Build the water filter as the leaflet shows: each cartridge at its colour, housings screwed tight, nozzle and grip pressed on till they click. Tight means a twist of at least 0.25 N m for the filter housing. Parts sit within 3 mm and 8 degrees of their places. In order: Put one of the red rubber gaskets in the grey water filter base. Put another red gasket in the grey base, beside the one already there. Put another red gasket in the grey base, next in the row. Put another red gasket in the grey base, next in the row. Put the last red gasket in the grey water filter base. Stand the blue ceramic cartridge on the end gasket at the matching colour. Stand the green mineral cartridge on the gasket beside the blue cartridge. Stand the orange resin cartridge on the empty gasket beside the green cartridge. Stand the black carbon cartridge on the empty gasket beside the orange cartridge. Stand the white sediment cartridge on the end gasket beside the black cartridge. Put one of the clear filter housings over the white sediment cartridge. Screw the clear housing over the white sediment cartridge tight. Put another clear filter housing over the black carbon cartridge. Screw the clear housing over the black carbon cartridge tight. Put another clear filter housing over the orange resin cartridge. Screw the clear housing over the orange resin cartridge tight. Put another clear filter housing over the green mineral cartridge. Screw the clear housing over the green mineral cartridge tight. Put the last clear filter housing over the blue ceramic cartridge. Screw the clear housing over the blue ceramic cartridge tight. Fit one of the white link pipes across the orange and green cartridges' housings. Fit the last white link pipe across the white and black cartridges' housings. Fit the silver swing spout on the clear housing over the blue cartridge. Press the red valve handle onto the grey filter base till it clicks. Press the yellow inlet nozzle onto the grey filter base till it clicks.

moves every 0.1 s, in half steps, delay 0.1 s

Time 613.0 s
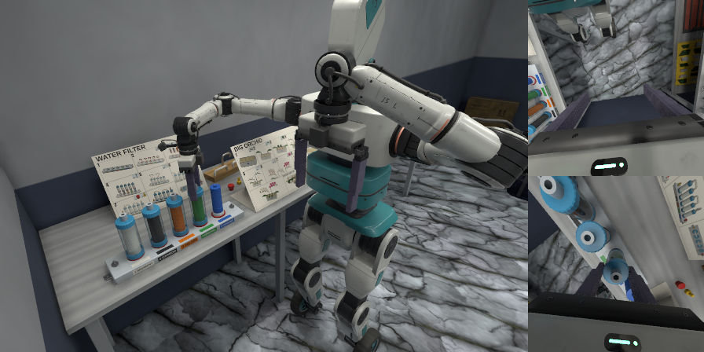C529 R433640471501600500518500598057e457573542 L532586381500600500566500425128e595551355

R498500500500596500500
R498500500500596500500
R498500500500594500500
R498500500500588500500
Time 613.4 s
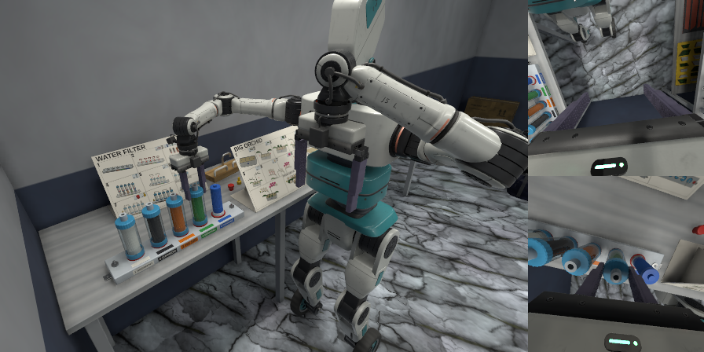C529 R434640471501600499579500561056e457573542 L532586381500600500566500425128e595551355

R498500500500582500500
R498498500500570500500e500492500 Le500500502
R498498500500556500500
R498498500500532500500
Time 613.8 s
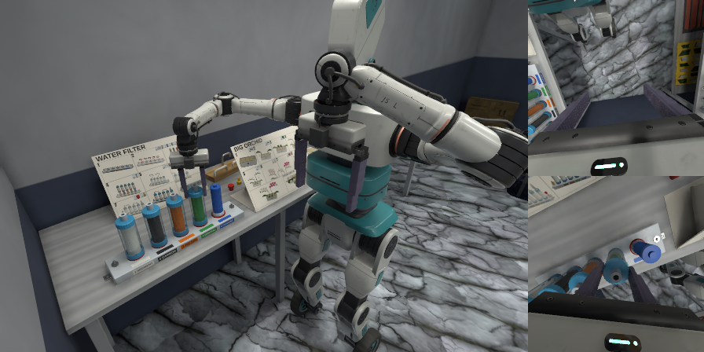C529 R434640471500600499600500507056e457572542 L532586381500600500566500425128e595551355

hold
R498498500500502500500
hold
hold
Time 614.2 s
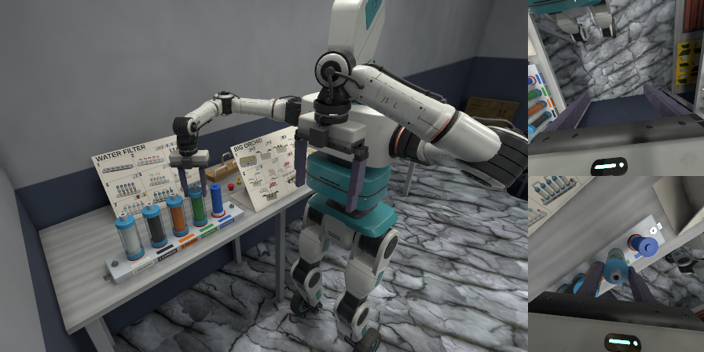C529 R434640471500600499600500497057e457572542 L532586381500600500566500425128e595551355

R498498500500498500515
hold
hold
hold
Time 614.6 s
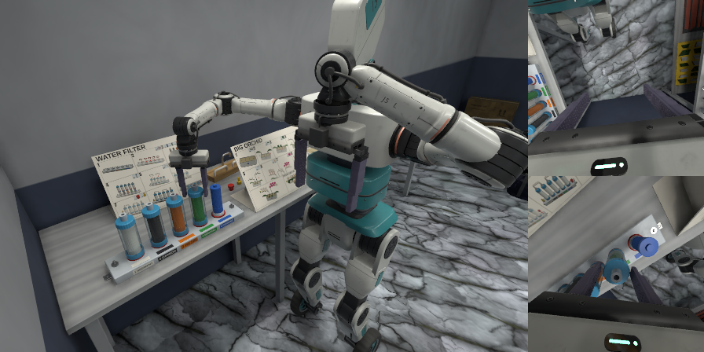C529 R433640471500600499600500498072e457572542 L532586381500600500566500425128e595551355

hold
hold
R500500500500478500500
R500500500500456500500
R500502502500440500500
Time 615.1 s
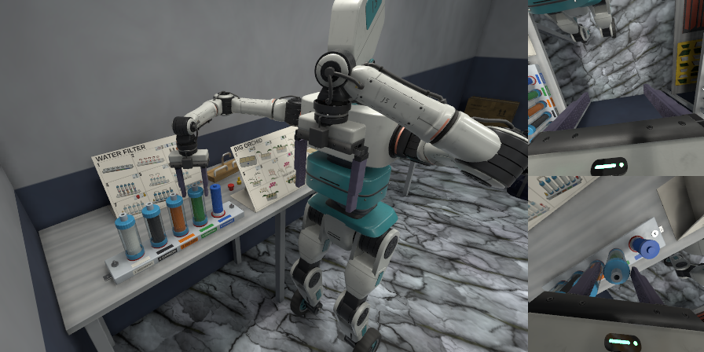C529 R433639471500600499599500515072e457572542 L532586381500600500566500425128e595551355

R500502500500426500500
R500500500500416500500
R500498500500410502500
R500500500500406502500e500496498
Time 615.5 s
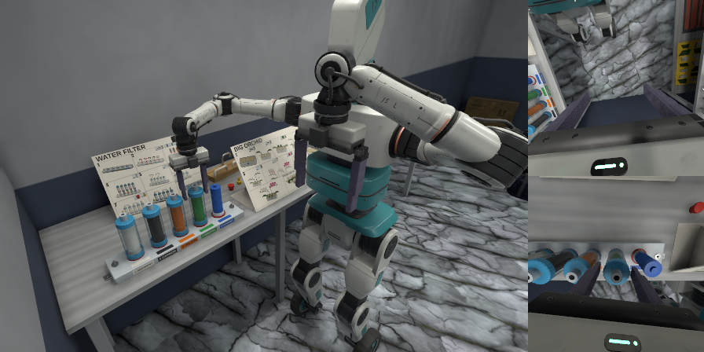C529 R433640471500600499571500570072e457573542 L532586381500600500566500425128e595551355

R502500500500406500500e500494500
R502500500500406500500 Le496506499
R500500502500406500500
R498500500500406500500
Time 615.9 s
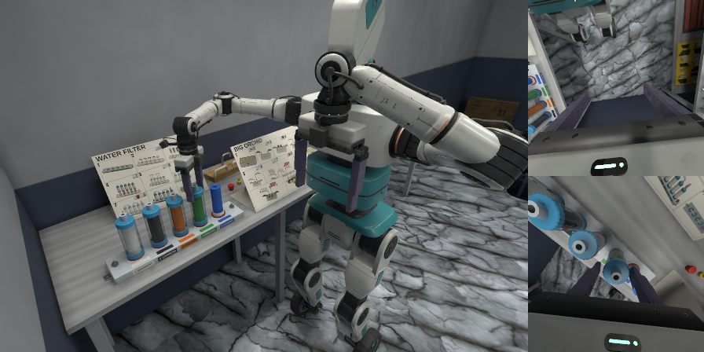C529 R433640471501600500507500600072e457573542 L532586381500600500566500425128e595552355

R500500500500408500500
R500500500500406500500
R500500500500406500500
R500500500500406500500e500496498
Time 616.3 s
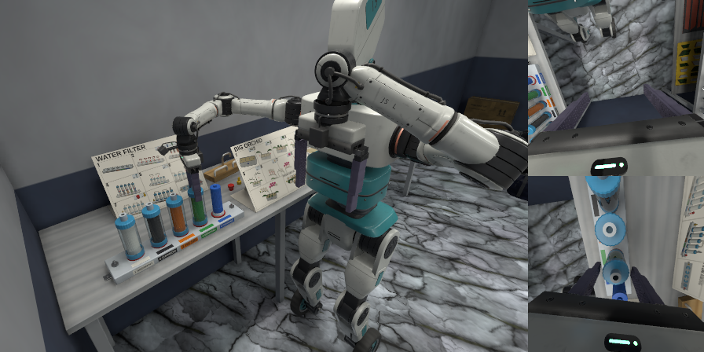C529 R433640470501600500439500579072e457573542 L532586381500600500566500425128e594552355

R500500500500406500500e500494500
R500500500500406500500
R500500500500406500500
R500500500500408500500
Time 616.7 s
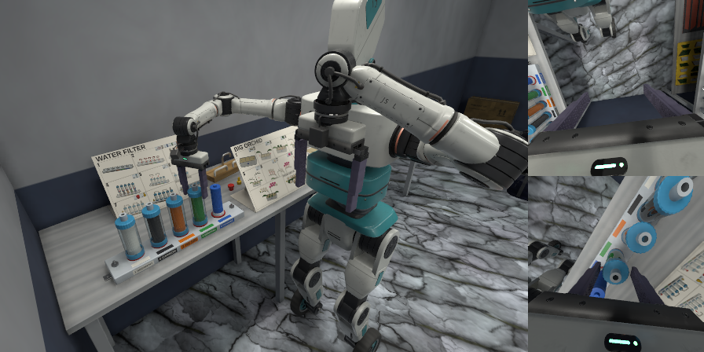C529 R433640470500600501402500519072e457573542 L532586381500600500566500425128e595551355

R500500500500408500500
R500500500500406500500
R500500500500406500500
R500500500500406500500e500494500 Le500502500
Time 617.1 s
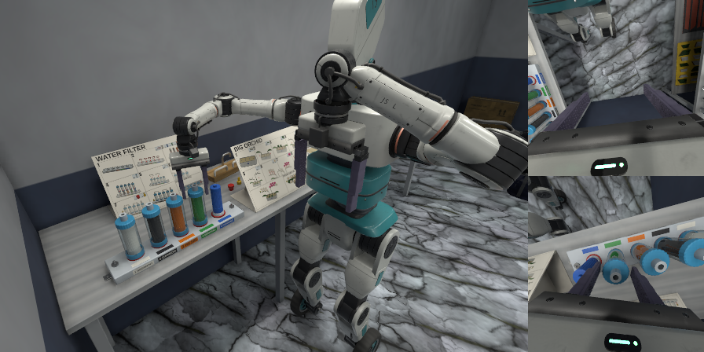C529 R434640470499600501414500449072e457574542 L532586381500600500566500425128e595551355

R500500500500406500500
R500500500500406500500
R500500500500406500500
R500500500500406500500
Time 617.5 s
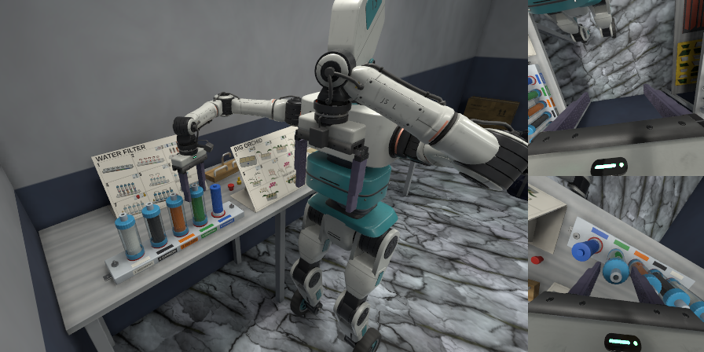C529 R434640470499600500469500405072e458573542 L532586381500600500566500425128e594552355

R500500500502406500500
R500500500502406500500
R500500500500408500500e500494498
R500500500500408500500
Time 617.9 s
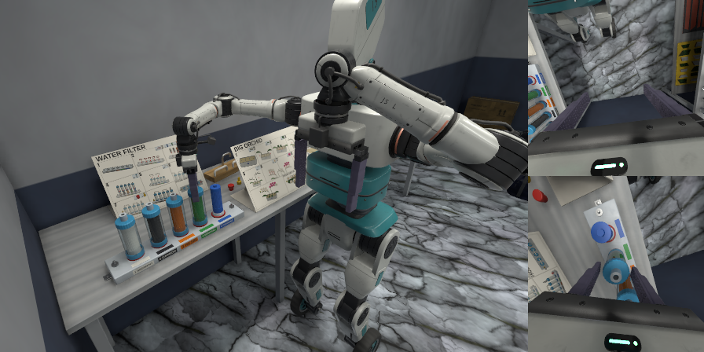C529 R434640471499600500540500408072e457573542 L532586381500600500566500425128e594551355

R500500500500410500500
R500502500500416500500
R500500500500430500500
R500500500500460500500
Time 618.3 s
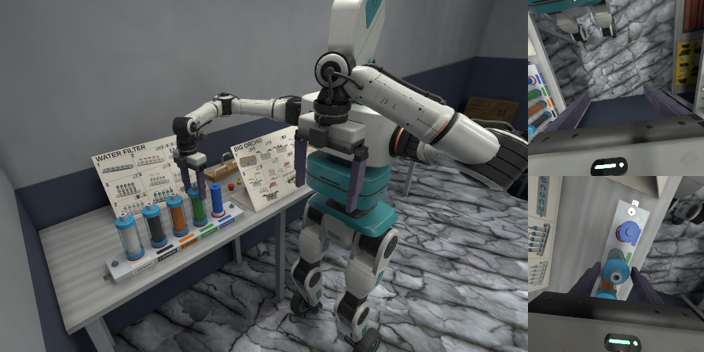C529 R434640471500600499586500449072e457574542 L532586381500600500566500425128e595551355

R500500500500486500500
hold
hold
R500500500500502500497
hold
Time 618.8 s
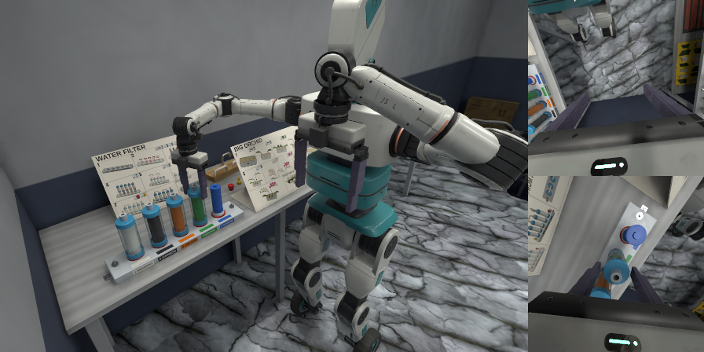C529 R434640471500600499589500455072e457574542 L532586381500600500566500425128e595551355

hold
hold
R500500500500500500497
hold
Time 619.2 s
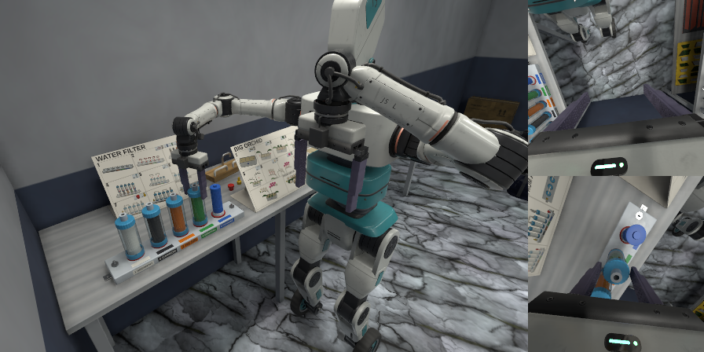C529 R434640471500600499589500454065e457574542 L532586381500600500566500425128e595551355

R500500500500500500497
hold
R500500500500500500497
hold
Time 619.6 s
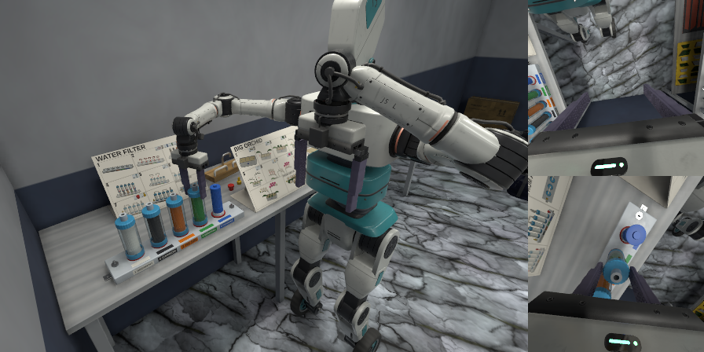C529 R434640471500600499589500454059e457574542 L532586381500600500566500425128e595551355

R500500500500500500497
hold
R498500500500500500497
hold
R498500500500500500497
R498500500500500500497
R498500500500500500497
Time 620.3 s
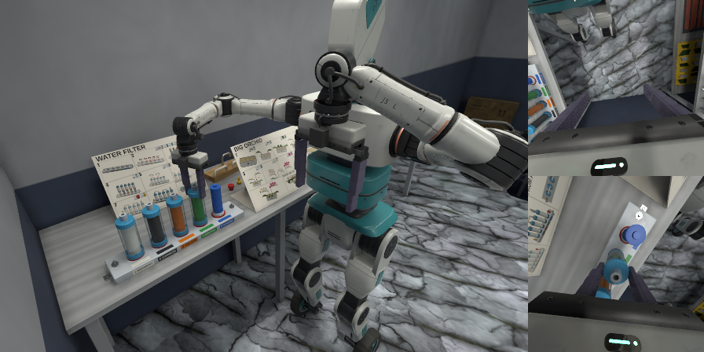C529 R434640471500600499589500455056e457574542 L532586381500600500566500425128e595551355

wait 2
R498502500500514500500
R498504500500526500500
R498504500500526500500
R498504500500526500500
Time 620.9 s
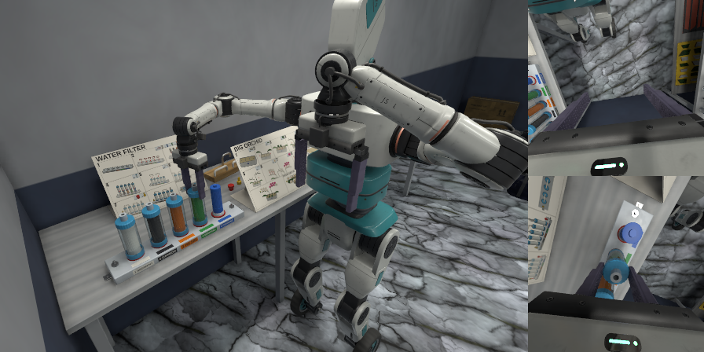C529 R434640471500600499582500442056e457574542 L533586381500600500566500425128e595551355

R498504500500546500500
R500504500500570500500e502494502
R500504500500586500500
R500504500500594500500
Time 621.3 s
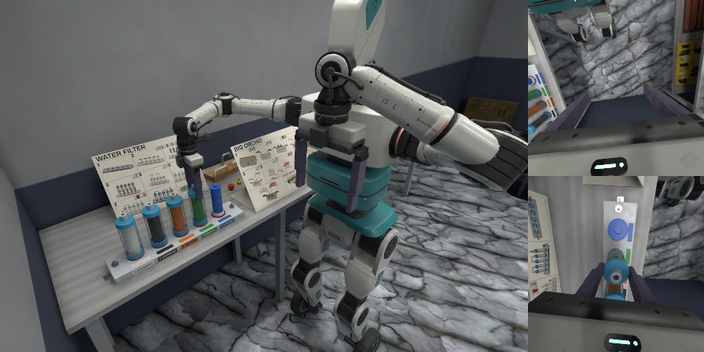C529 R434640471499600499546500411056e457573542 L533586381500600500566500425128e594552355

R500504500500598500500
R500504500500598500500
R500502500500598500500
R500502500500598500500
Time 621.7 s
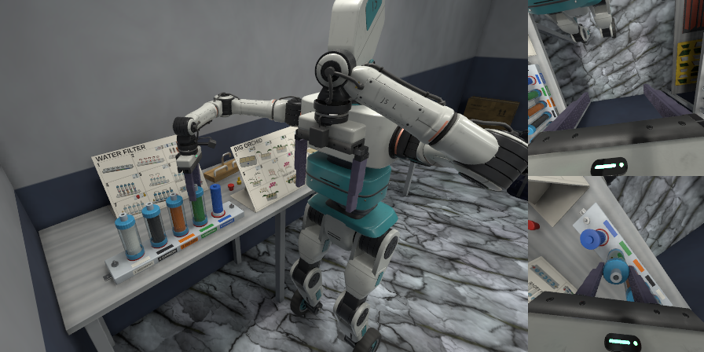C529 R434640471499600500473500404056e457574542 L532586381500600500566500425128e594552355

R500502500500596500500e500494500
R500502500500596500500e500492500
R500502500500596500500
R500502500500596500500
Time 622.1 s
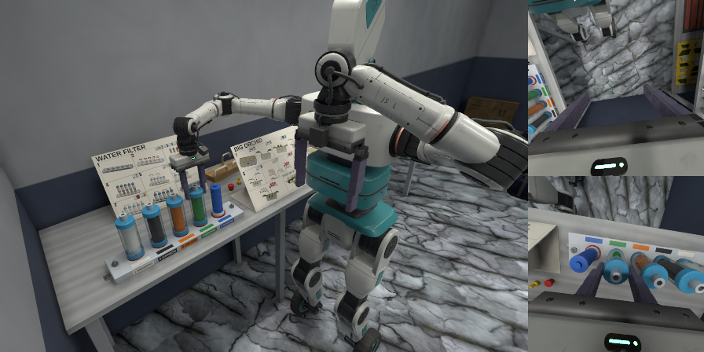C529 R434640470499600501415500447056e457573542 L532586381500600500566500425128e595551355

R500502500500596500500
R500502500500596500500
R500502500500598500500
R498502498498598500500e500496500 Le500500502
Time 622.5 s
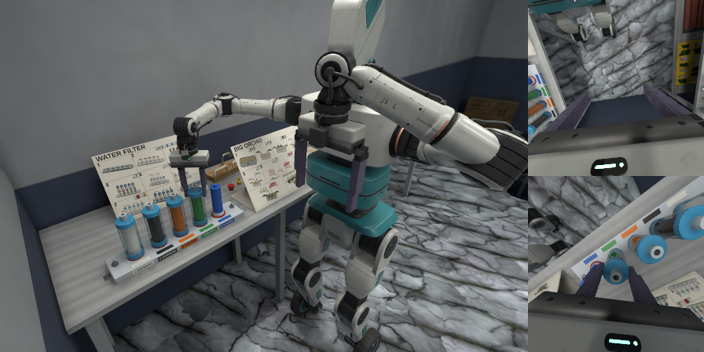C529 R434640470500600501402500519056e457574542 L532586381500600500566500425128e595551355

R498502498498596500500e500494500
R498502500500596500500e500498500
R498502500500596500500e500498500
R498502500500596500500
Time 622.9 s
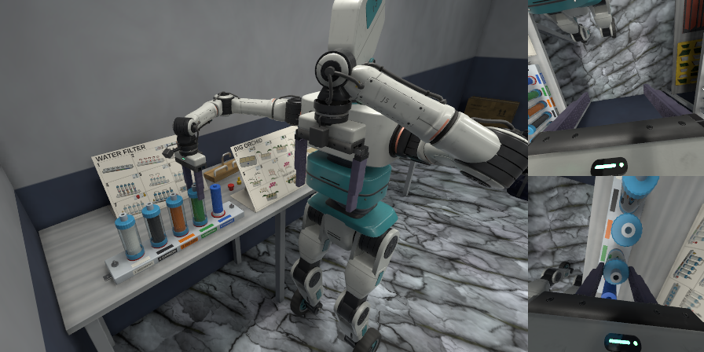C529 R433640470501600501440500580056e457573542 L533586381500600500566500425128e595551355

R498500500500596500500
R498500500500596500500
R498500500500598500500
R498500500500598500500
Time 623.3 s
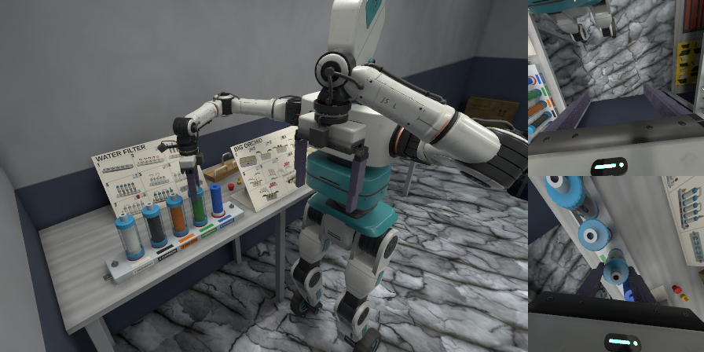C529 R433640471501600500510500599056e457573542 L532586381500600500566500425128e595551355

R498500500500596500500e500494498
R498500500500596500500e500492498
R498500500500592500500
R498500500500584500500
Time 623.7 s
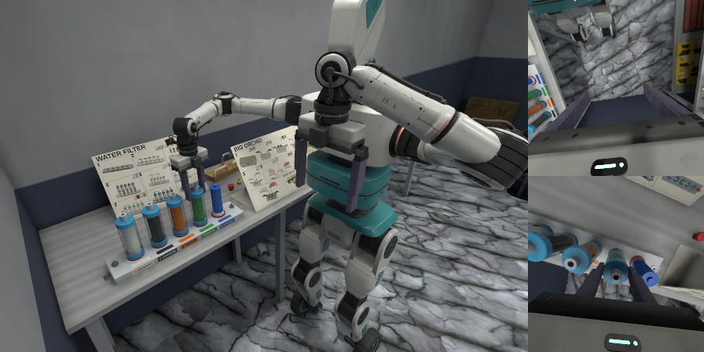C529 R433640471501600499574500568057e457573542 L533586381500600500566500425128e595551355

R500500500500574500500
R500500498500566500500
R500500498500552500500
R498500498500538502500
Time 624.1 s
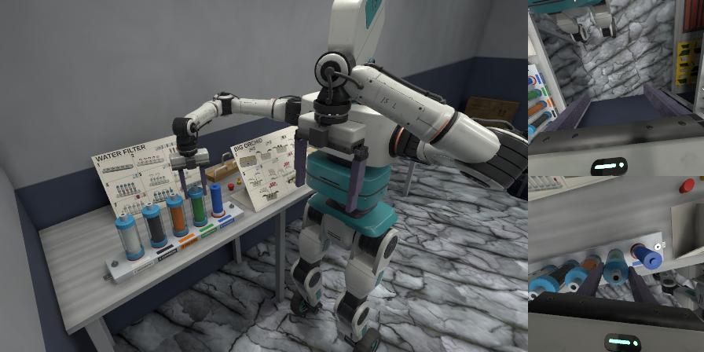C529 R434640471500600499596500528057e457573542 L532586381500600500566500425128e595551355

R498500500500524500500
hold
hold
R498500500500502500515
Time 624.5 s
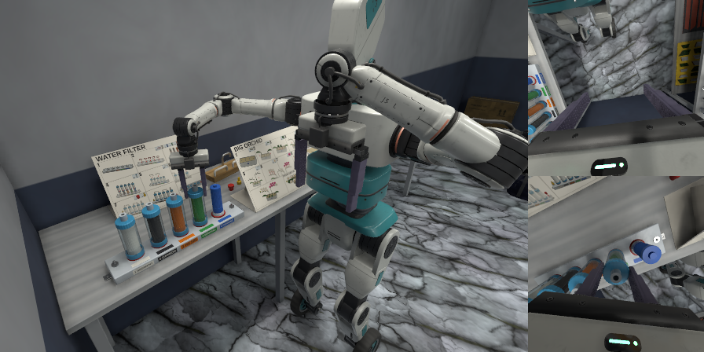C529 R434640471500600499598500518057e457573542 L532586381500600500566500425128e595551355

hold
hold
hold
R502500500
hold
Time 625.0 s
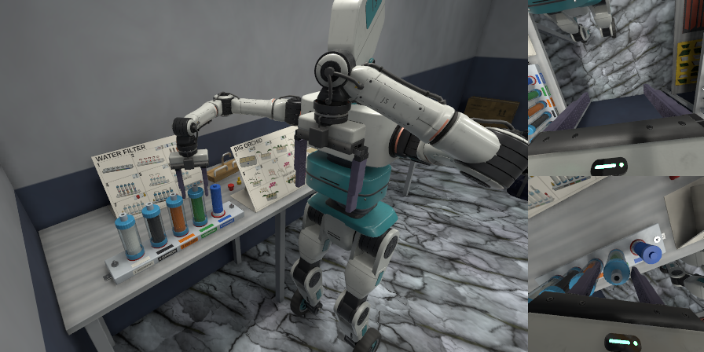C529 R433640471500600499598500518072e457573542 L532586381500600500566500425128e595551355

hold
hold
R500494500500490500500
R500488500500478500500
R500486500500470500500
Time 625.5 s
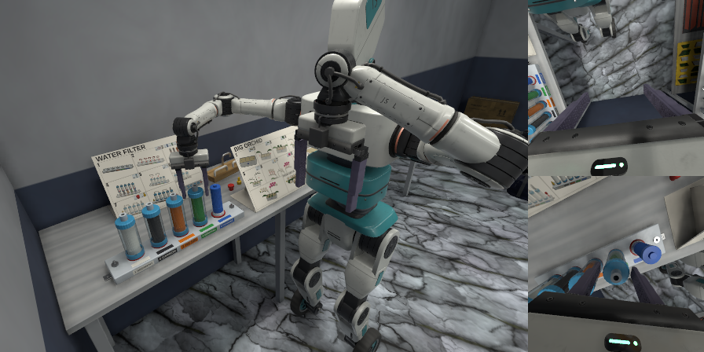C529 R434639471500600499597500523072e457573542 L532586381500600500566500425128e595551355

R500486498500466500500
R500484498500464500500
R500484500500464500500
R500484500500464500500e500488498
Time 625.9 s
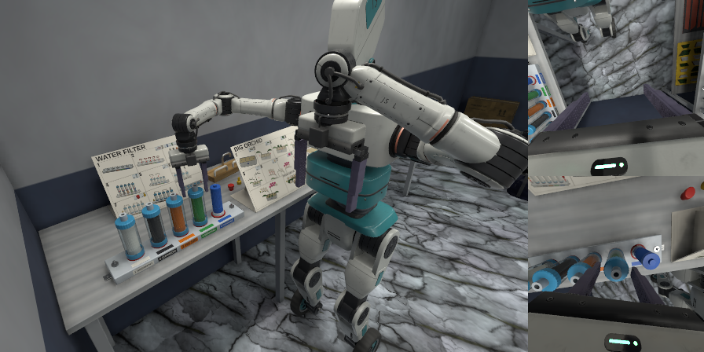C529 R433636471500600499588500548072e457572542 L532586381500600500566500425128e595551355

R500484500500464500500
R500484500500464500500
R500484500500464500500
R500484500500464500500
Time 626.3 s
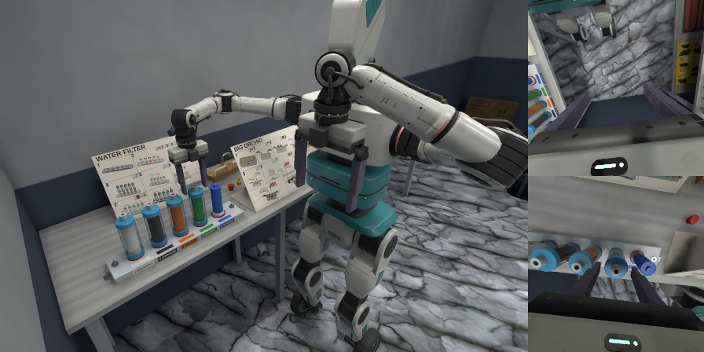C529 R433632471501600499571500570072e457570542 L532586381500600500566500425128e595551355

R500484500500464500500
R500484500500466500500
R500484500500466500500
R500484500500464500500
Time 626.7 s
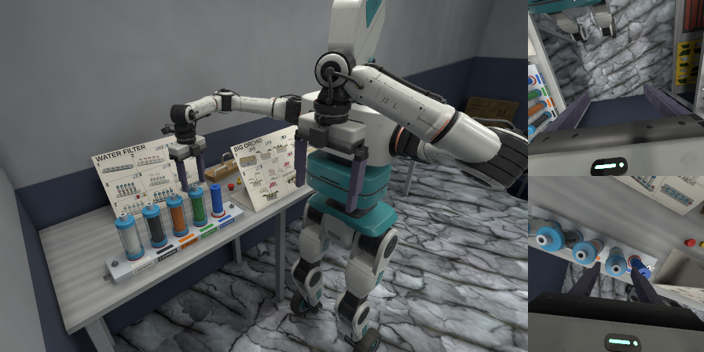C529 R433629471501600499549500587072e457570541 L532586381500600500566500425128e595551355

R498484500500464500500
R497486504500464500500
R495486507500464500500
R488488516500466500500
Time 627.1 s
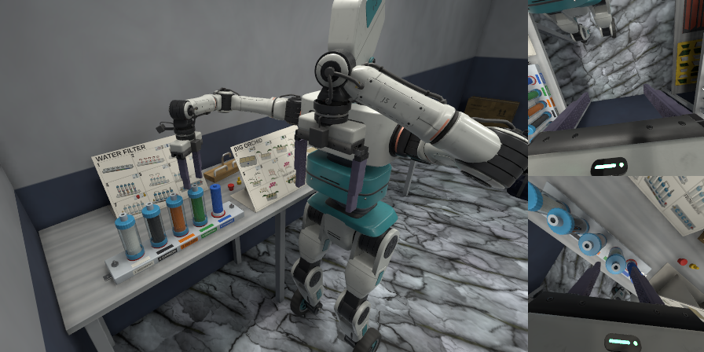C529 R433625471501600500523500597072e457569542 L532586381500600500566500425128e595551355

R479490529500466500500
R467492546500464500500
R457494560500464500500
R454496566500464500500
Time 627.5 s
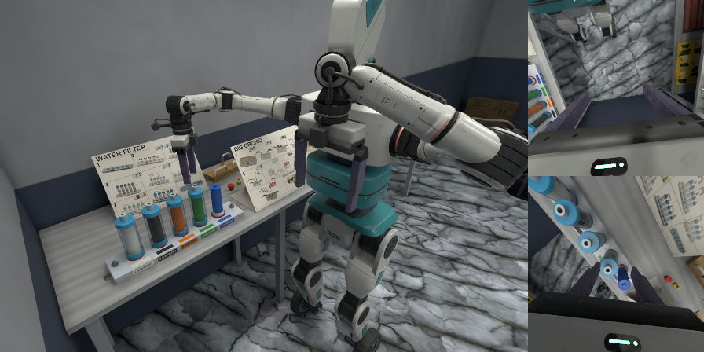C529 R427623479501600500495500600072e459569547 L532586381500600500566500425128e595551355

R454498566500464502500
R454498564500464502500
R454496564500464500500
R454496564500464500500
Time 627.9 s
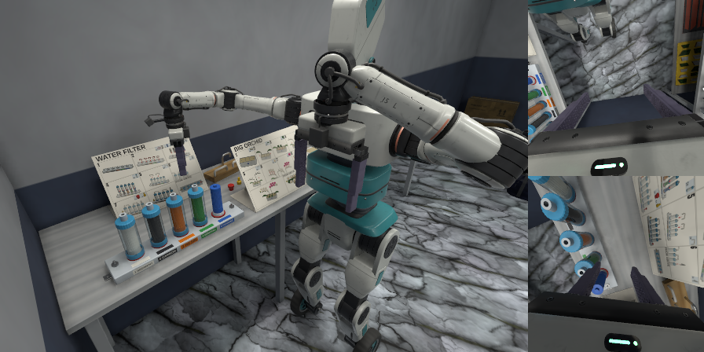C529 R417622494501600500468501595072e462570553 L532586381500600500566500425128e595551355

R453496562500464502500
R455496562502466502500
R459496558502468500500
R464498549500472500500
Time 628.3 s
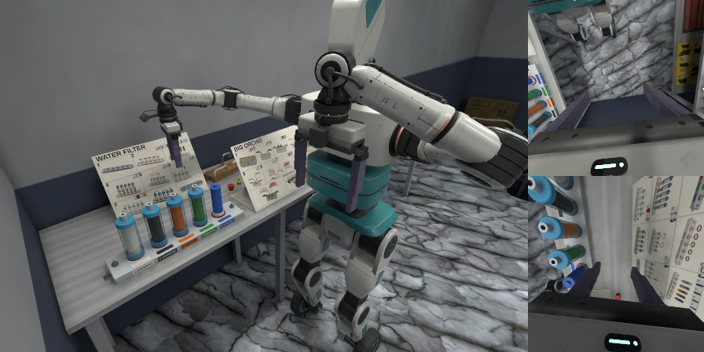C529 R407622507501600500444501583072e463571555 L532586381500600500566500425128e595551355

R471498540500476502500
R483498522
hold
hold
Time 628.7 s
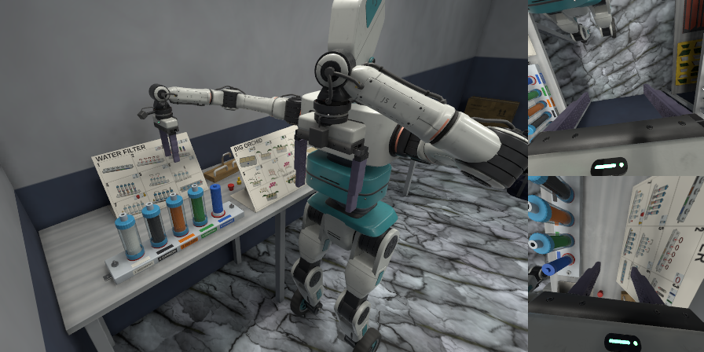C529 R402621514501600500433501574072e463571555 L532586381500600500566500425128e595551355

hold
hold
R500500500500498500500 B497500500
B493500500
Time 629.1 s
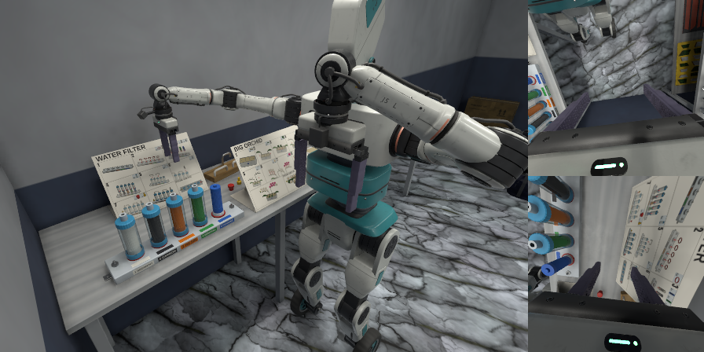C529 R402621514501600500433500574072e464571555 L533586381500600500566500425128e595551355

R502500502500500500500 B488500500
B484500500
B479500500
B474500500
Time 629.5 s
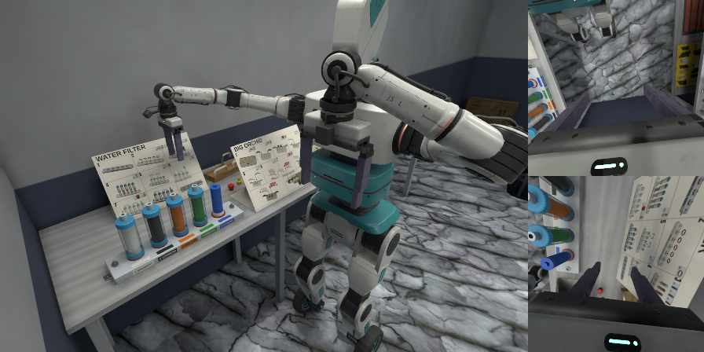C529 R407621519501600500433500574072e469571560 L538586386500600500566500425128e600551360

B470500500
B466500500
B462500500
B458500500
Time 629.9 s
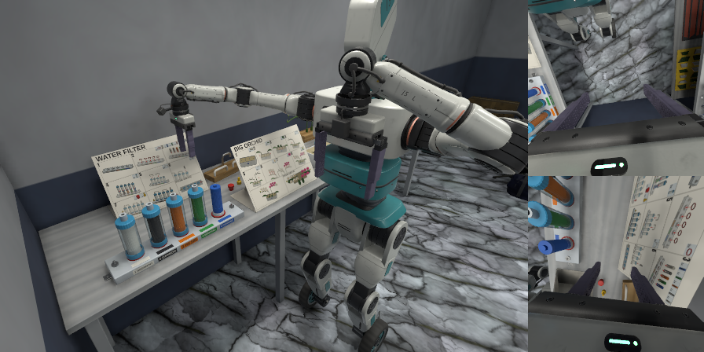C529 R418621529501600500433500574072e480571570 L549586396500600500566500425128e612551370

B454500499
B450500499
B447500500
B444500500
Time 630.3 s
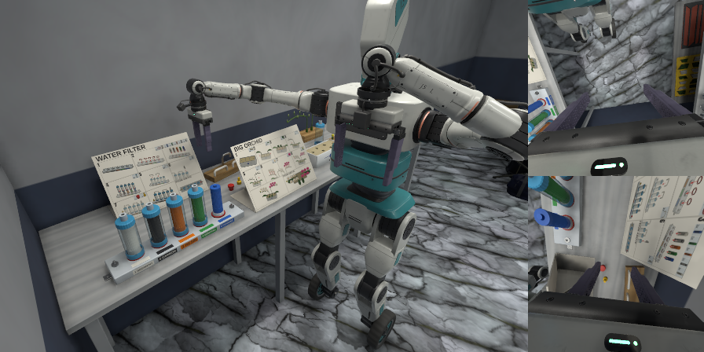C529 R435621544501600500433500574072e497571585 L565586411500600500566500425128e628551384

R500498500 B441500500
B438500500
B435500500
B433500499
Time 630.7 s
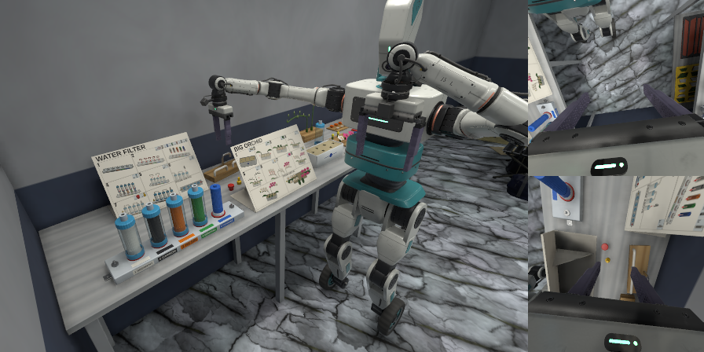C529 R456621562501600500433500574072e517571603 L586586429500600500566500425128e649551402

B432500499
B431500500
B429500500
B428500500
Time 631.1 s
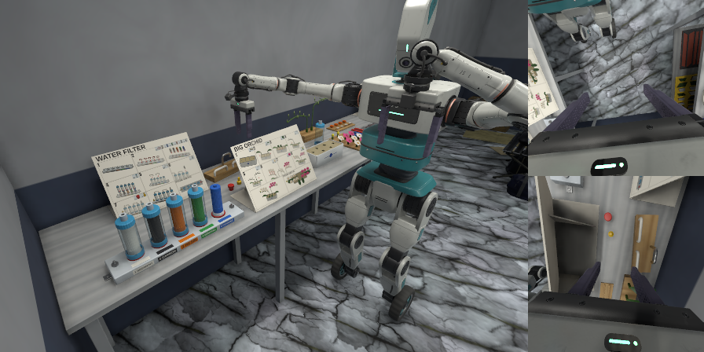C529 R479621583501600500433500574072e541571624 L609586450500600500566500425128e672551423

B427500500
B427500500
B427500499
B428500499
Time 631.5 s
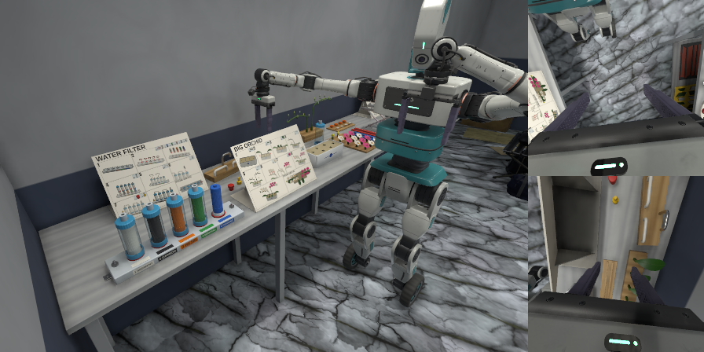C529 R504621605501600500433500574072e565571645 L634586471500600500566500425128e696551445

B428500500
B429500500
B430500500
B432500499
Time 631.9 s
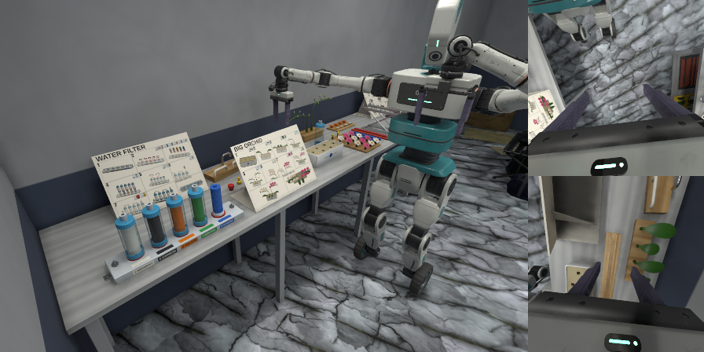C529 R528621626501600500433500574072e589571666 L658586492500600500566500425128e720551466

B433500499
B435500500
B438500500
B441500500
